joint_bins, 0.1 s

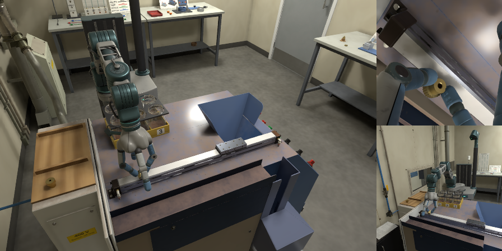R joints 24 -26 36 73 1 56 -90, 745 -55 68, 26 0 -97, -1 100 0, 14, tips 0 -17 158, 101 0 154, 0 17 157, -101 0 154. Torso joints 595. Base. Camera 1316 -132 696, -72 32 -62, 40 92 1

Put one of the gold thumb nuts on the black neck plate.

129 127 126 131 128 127 128 0 128 128 128 128 128 128 128 128 128 128 128 128 128 128 128 128
